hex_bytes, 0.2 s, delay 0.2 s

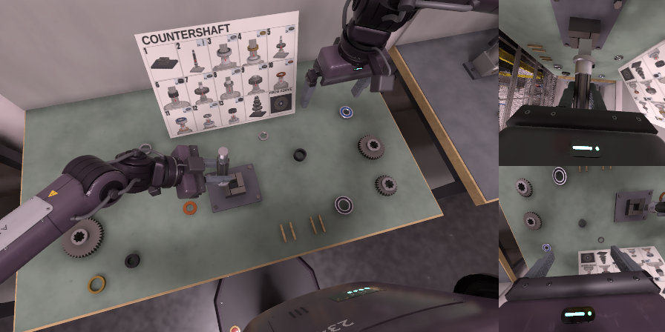R 193 433 324, 0 100 0, -97 0 -26, 110. L -34 578 199, 81 55 21, -25 0 97, 27. Base. Camera 1577, 4 94 35, 100 -5 0

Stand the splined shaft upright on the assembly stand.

8008008008008008000008057FD8368037DD7FEFF2800800800
